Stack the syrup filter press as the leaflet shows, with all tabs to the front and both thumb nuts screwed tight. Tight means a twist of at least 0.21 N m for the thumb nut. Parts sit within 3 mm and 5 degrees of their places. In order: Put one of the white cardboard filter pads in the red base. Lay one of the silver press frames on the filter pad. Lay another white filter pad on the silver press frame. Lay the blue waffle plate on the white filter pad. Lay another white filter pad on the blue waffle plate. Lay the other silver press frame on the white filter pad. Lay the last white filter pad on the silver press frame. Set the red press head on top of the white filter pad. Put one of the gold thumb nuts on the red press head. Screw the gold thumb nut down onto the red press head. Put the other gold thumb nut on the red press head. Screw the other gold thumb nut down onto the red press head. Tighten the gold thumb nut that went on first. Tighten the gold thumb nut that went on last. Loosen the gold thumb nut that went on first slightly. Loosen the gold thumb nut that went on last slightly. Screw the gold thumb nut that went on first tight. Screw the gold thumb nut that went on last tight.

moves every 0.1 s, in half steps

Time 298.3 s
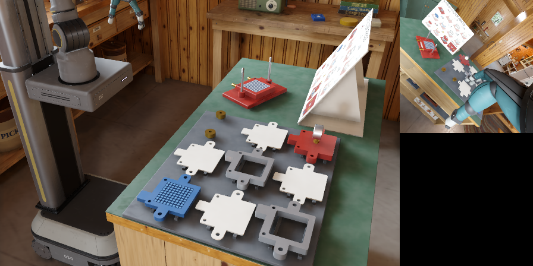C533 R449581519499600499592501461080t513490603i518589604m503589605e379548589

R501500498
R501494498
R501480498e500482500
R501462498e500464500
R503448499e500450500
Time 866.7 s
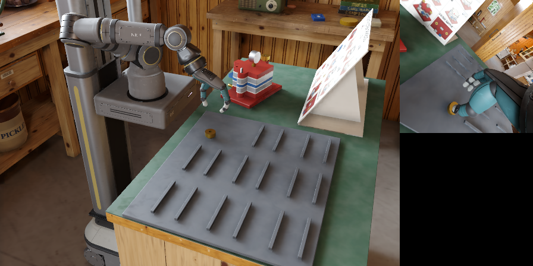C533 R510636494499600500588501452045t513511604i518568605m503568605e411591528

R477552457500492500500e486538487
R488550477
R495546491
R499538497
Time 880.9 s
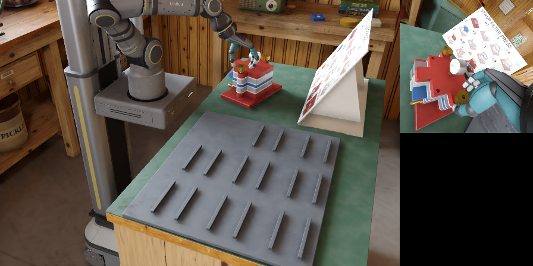C533 R535626549499600499600501491042t513512604i518566605m503567605e432576528

hold
hold
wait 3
R501502498
hold
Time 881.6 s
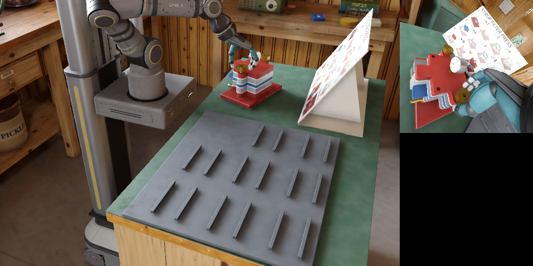C533 R534628549499600499600501491042t513512604i518566605m503567605e432576528

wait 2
Rt499504500i500497500m500498500
Rt499509500i500492500m500492500
Rt500513500i500488500m500488500
Rm500489500
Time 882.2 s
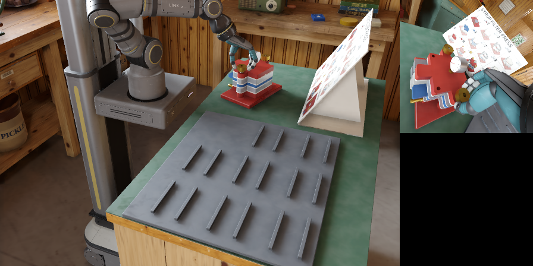C533 R534628549499600499600501491029t512519604i518559605m503561605e432576528

Rt500503500i499498500m501500500
Rt501509498i499495498m501501499
Rt501511497i499494498m501500499
R501500498500506500500e500498500
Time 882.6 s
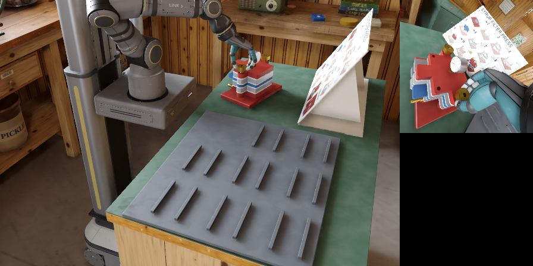C533 R534628549499600499600501491025t513521604i518558605m504559605e432576528

R501500498500516500500t501512497i500491498m500496499
R501500498500528500500
R501500498500540500500t501513497m500496499
R501500498500552500500i499491498
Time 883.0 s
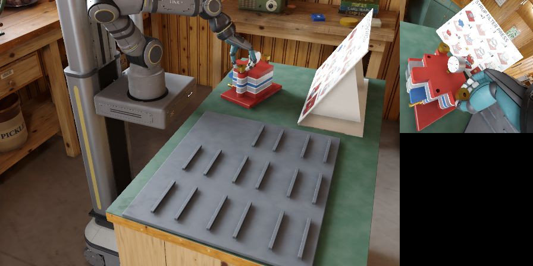C533 R534628549499600499598501481024t513521604i519558605m504559605e432572532

R501500498500560500500e517456562
R501500498500564500500
R502502496500564500500
R502500496500564500500
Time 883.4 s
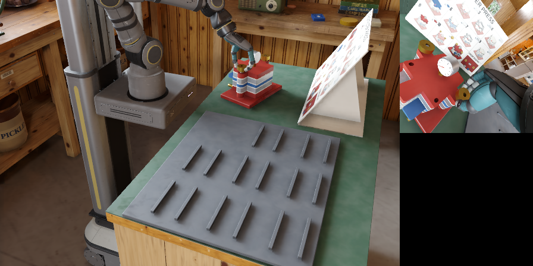C533 R534628549499600500586501448024t512522604i518558605m504559605e436565542

R502500496500566500500
R501500498500566500500t501515496i499489497m500495499e546474551
R501500498500566500500t502517495i499488497
R501500498500564500500
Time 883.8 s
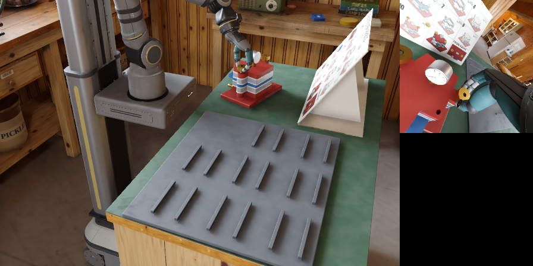C533 R535628548499600500555501417024t513522604i518557605m504558605e443560552

R502500496500564500500
R500500496500564500500
R500500496500566500500
R500500496499566502500
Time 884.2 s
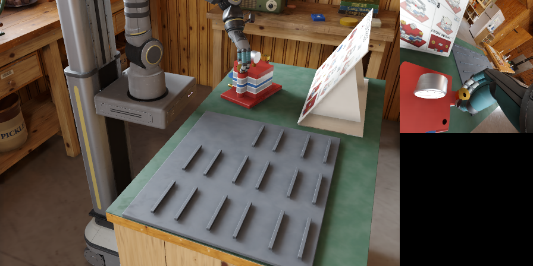C533 R535628548499600501520501402023t513521604i519557605m504558605e452558561

R500500496499566502500
R500500496500564500500
R500500496500564500500
R499502497500564500500
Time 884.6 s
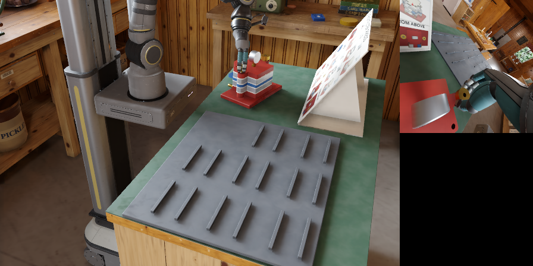C533 R535628548499600501481501402023t513521604i518557605m504558605e461558570

R499502497500564500500
R499500497500564500500
R499500497500564500500
R499500497502566501500e551522533
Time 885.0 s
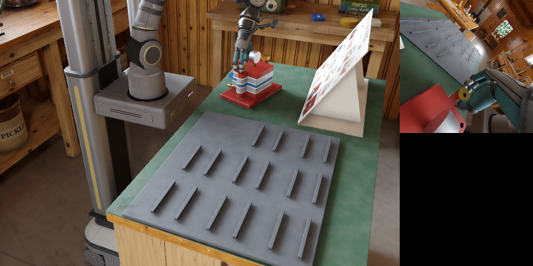C533 R534628547500600501446501416023t513521604i519557605m504558605e471560576

R499500497502566501500
R499500497500566500500
R499502497500564500500
R499500497500558500500
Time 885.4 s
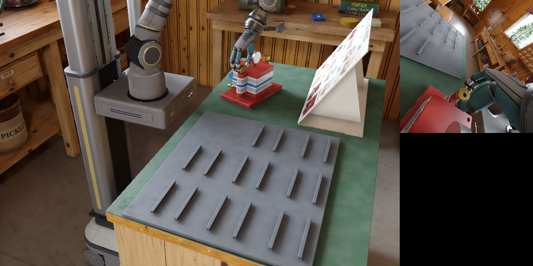C533 R534628547500600501418501443023t513521604i519557605m504558605e479565580

R499500497500552500500
R499500497500540500500
R498500499500530500500
R498500499500518500500t501514496i499491497m500497499
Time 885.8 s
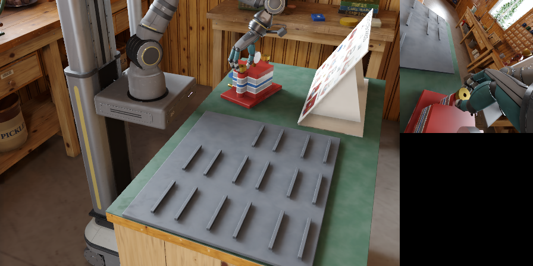C533 R534628547500600501406501467023t513521604i519557605m504558605e484567580

Rt501516495i499490497m500496498
Rt501517495i499489497
hold
hold
hold
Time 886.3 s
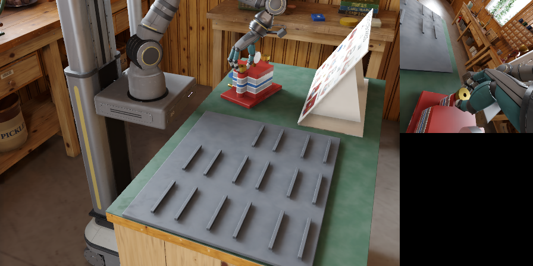C533 R534628547500600501404501471023t512521604i519557605m503558605e485568580

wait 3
Rt501509498i499495499m500498500
Rt500499500i500499500m500499500
Ri500501500m500501500
Rt500499500i500502500m500502500
Rt500499500i500502500m500503500
Rt500498500i500503500m500503500
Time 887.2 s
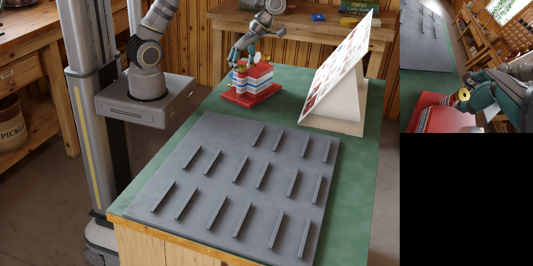C533 R534628547500600501404501471028t512519604i519559606m503560605e485567580

Rt500492500i500508500m500507500
Ri499507500m500505500
Rt500495500
hold
hold
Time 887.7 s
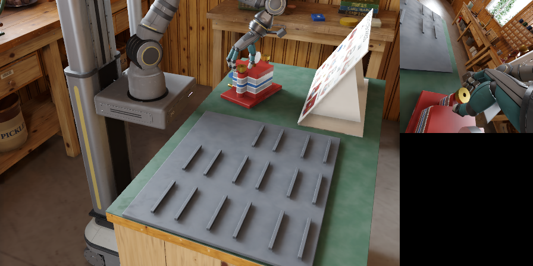C533 R534628547500600501404501471041t512512604i518566606m503566605e485567580

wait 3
R499500497500490500500t501499500i500501500m500502500
R499500497500476500500
R499500497500458500500
R500500500502444501500
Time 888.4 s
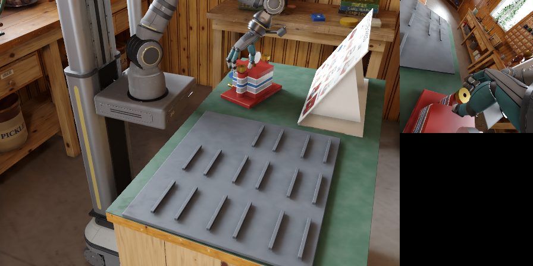C533 R534628547500600501408501460043t513511604i518567606m503568605e483566580

R500500500502428501500
R500500500500416500500
R500498500501410498500
R500498500501408498500
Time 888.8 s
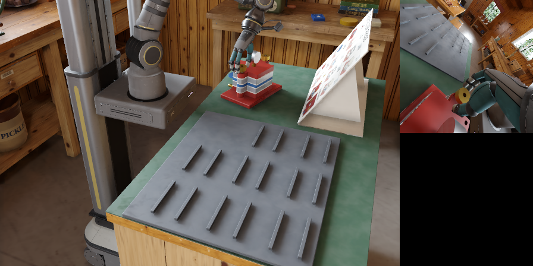C533 R534628547499600502436501423044t513511604i518567605m503568605e473562578

R500498500500410500500
R500500500500410500500
R500500500500410500500
R501500498500408500500
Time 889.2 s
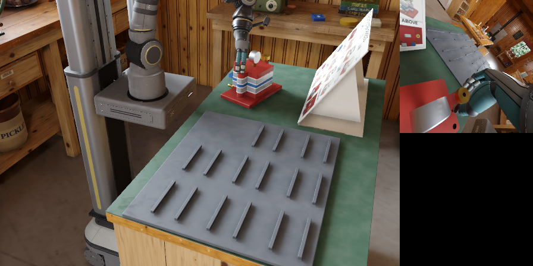C533 R534628548499600501485501401044t513511604i518567605m503568605e460558569

R501498498500408500500
R501498498500408500500e423508421
R500500500501410498500
R498502499501410498500
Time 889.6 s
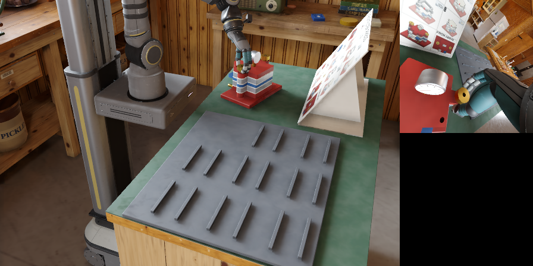C533 R534628548498600500539501408044t513511604i518567605m503568605e448559556

R499502497501410498500
R501500498500408500500e439538421
R501500498500408500500
R501500498500410500500
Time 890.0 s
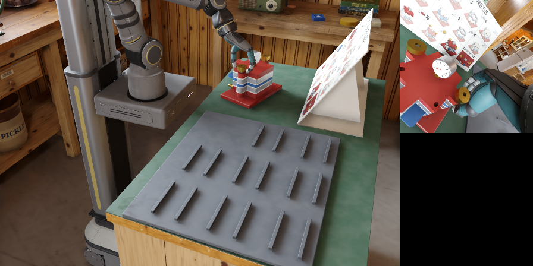C533 R534628548498600499581501442044t513511604i518567605m503568605e436565543

R499500497500416500500e468558414
R499500497500426500500
R500500500500440500500
R500500500500456500500
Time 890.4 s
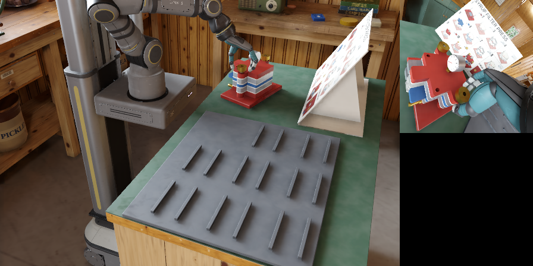C533 R534628548499600499599501484044t513511604i518567605m503568605e432574529

R500500500500474500500
hold
hold
hold
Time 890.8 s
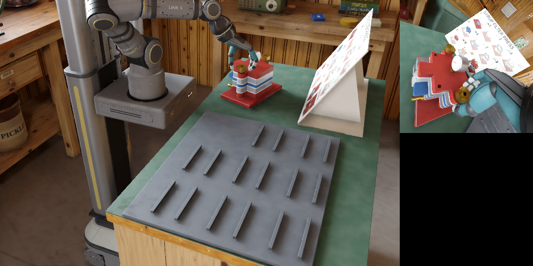C533 R534628549499600499600501495044t513511604i518567605m503568605e431577526

Rt500503500i500497500m500498500
Rt500509500i500491500m500492500
Rt500512500i500488500m500488500
Rt500511500i500489500m500488500
Rt500504500i500499500m500495500
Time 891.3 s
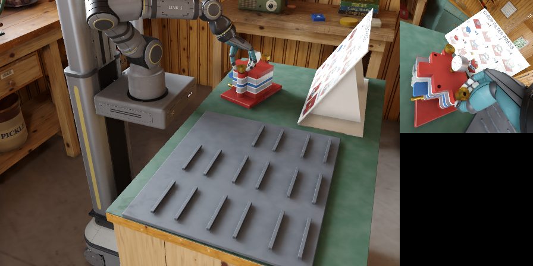C533 R534628549499600499600501495026t513520605i518559606m503558605e432577526

R500500500i500496499m500500499
Rt500508498i499491498m500498499
Rt501514496i499487496m500496498
Rt501514496
R500500500500508500500t501515495i500486496m501494498
R501500498500516500500t502515496
R500498500500530500500e502474529
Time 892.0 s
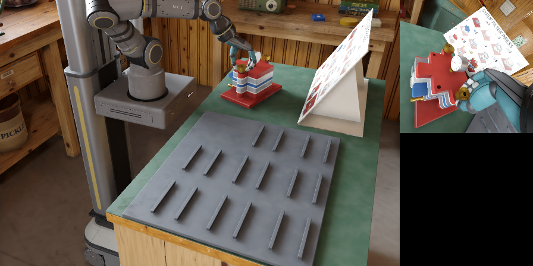C533 R534628549499600499600501491023t512522604i518558605m504557605e432576527

R500498500500540500500t502516496
R500498500502552501500
R502498501500560500500t503517495i498486496
R503500499500564500500e524456565
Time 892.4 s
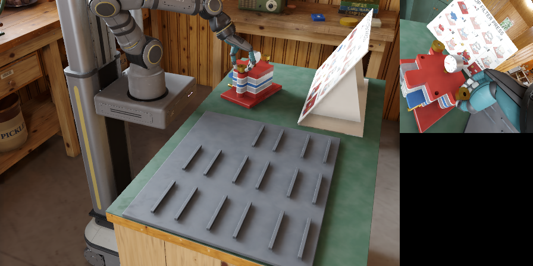C533 R534628548499600499593501464023t512522604i519558605m504557605e433569536

R503500499500566500500
R501498498500566500500
R501498498500566500500
R501498498500564500500
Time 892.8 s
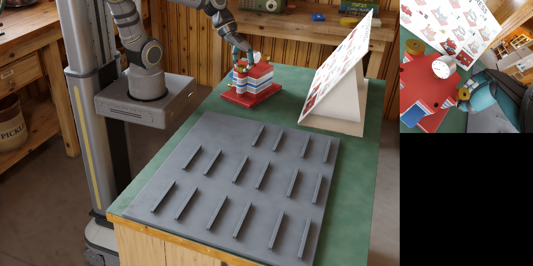C533 R534628548498600500573501431023t512521604i518557605m504557605e439563547

R503498499500564500500
R503498499500564500500t504518495
R503498499500566500500
R501498498500566500500
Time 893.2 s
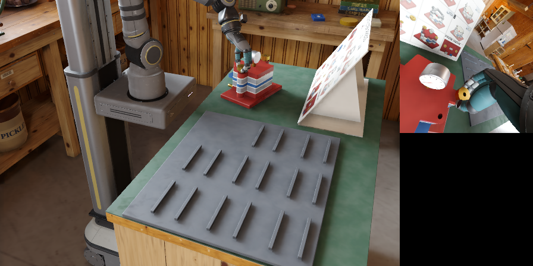C533 R534628548499600501541501409023t512521604i518557605m504557605e447559556

R501500498500566500500
R503500499500564500500
R503498499500564500500
R503498499500566500500
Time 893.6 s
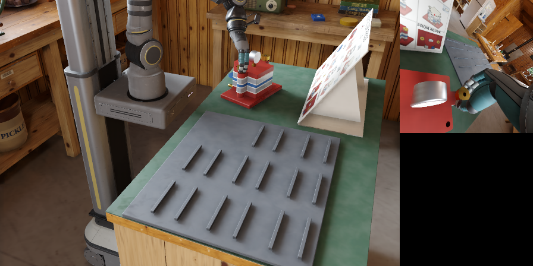C533 R534628548499600501503501400023t512521604i518557605m504557605e456558565

R503500499500566500500
R501500498500566500500
R502498496500564500500
R502500496500564500500e555516544
